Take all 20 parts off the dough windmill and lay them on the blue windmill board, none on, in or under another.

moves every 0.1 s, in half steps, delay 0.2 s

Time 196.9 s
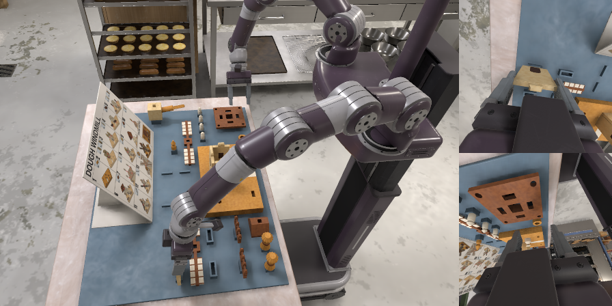C548 R520727522507581442599501514061e540618540 L476724354483599497487500599079e537624377

hold
hold
hold
L504494499
L507476500
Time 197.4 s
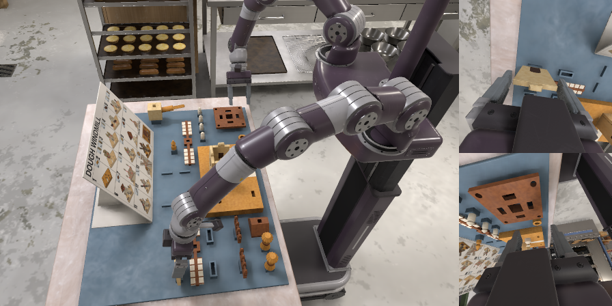C548 R520727522507581442599501514061e540618540 L476724354482598497487501599093e537624377

L511454502
L515430504
L520418511502500499500
L524416535
L526426562
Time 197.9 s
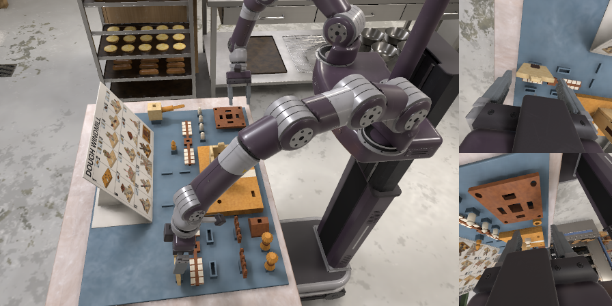C548 R520727522507581442599501514061e540618540 L478715354482598497487501599093e538615377

L526444584501500497500
L525460600
L524476605502500496500
R502498499 L525486604
L526494606
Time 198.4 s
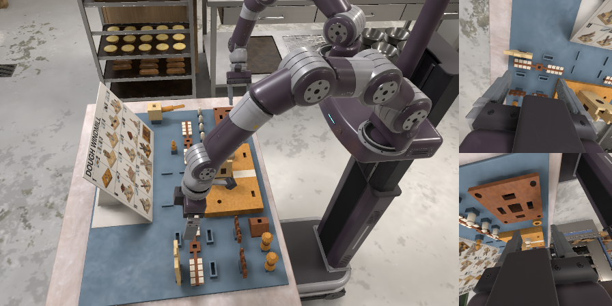C548 R520727522507581442599501514061e540618540 L484698371483598497486501599093e543594388

L525500607
L525506607502500496500
L524512605
L525518604
L524522602
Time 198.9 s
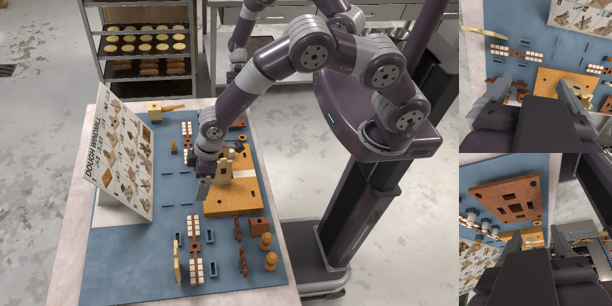C548 R520727522507581442599501514061e540618540 L490697399484599497486501599093e545587404

L524526602503500498500
L523528601
L523530593
L522530585
L517524564
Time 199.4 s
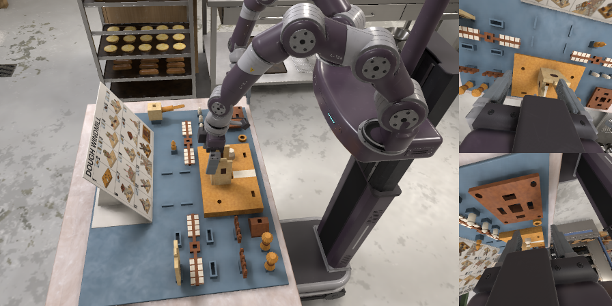C548 R520727522507581442599501514061e540618540 L495704426486599498486500599093e544590420

L512516538
L507506517
L503500505502502499500
hold
hold
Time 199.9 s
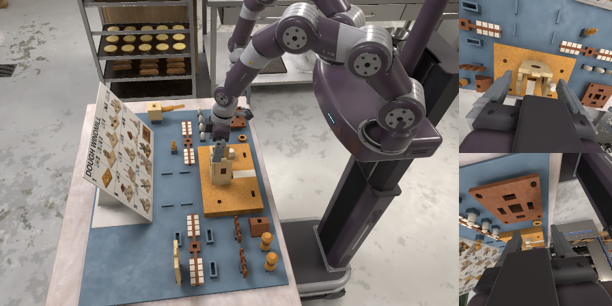C548 R520727522507581442599501514061e540618540 L499709441486599498486500599093e545594429

L501510497
L499524498501500497500
L496540498
L493550497
L496542498
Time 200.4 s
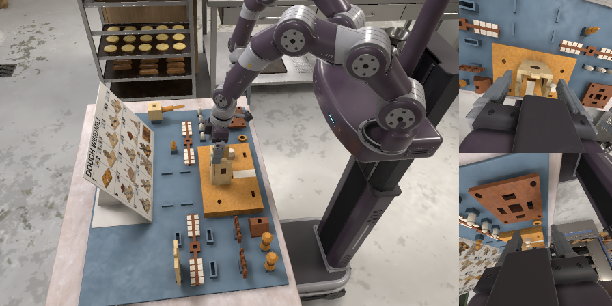C548 R520727522507581442599501514061e540618540 L498712441488599499487500599093e543597429

L501526497
L503510498
L503502498
hold
hold
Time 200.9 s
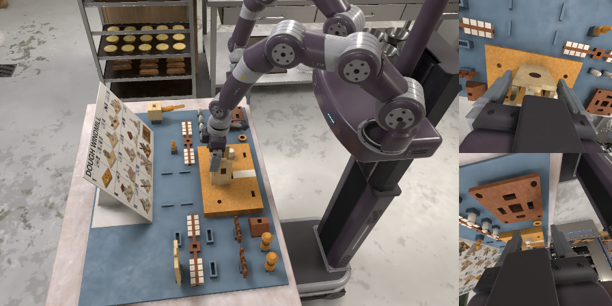C548 R520727522507581442599501514061e540618540 L497721441488599499487500599093e540605430

L502498499500500500477
hold
hold
hold
hold
L503498498
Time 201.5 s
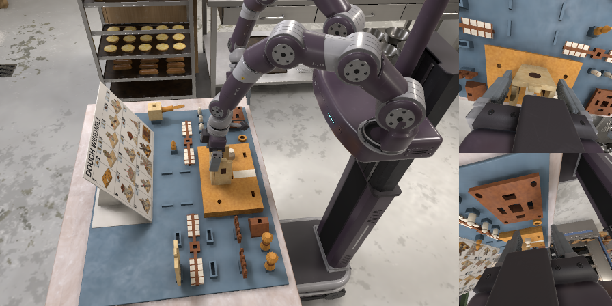C548 R520727522507581442599501514061e540618540 L497721441488599499487500599093e540605430

hold
hold
L503496498
L502482496
L502466496
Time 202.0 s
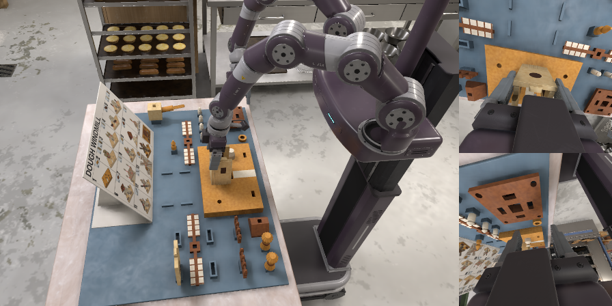C548 R520727522507581442599501514061e540618540 L497721441488599499487500599079e540605430

L500456493
L499454484
L487454460
L476458434
L467470413
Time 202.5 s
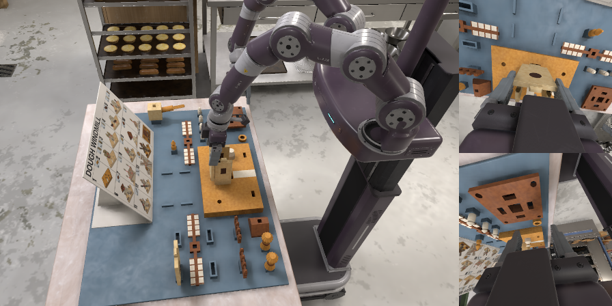C548 R520727522507581442599501514061e540618540 L497713439488599499487500599079e542598428

L463482404
L464492401498500501500
L462496402
L464498401
L464500401
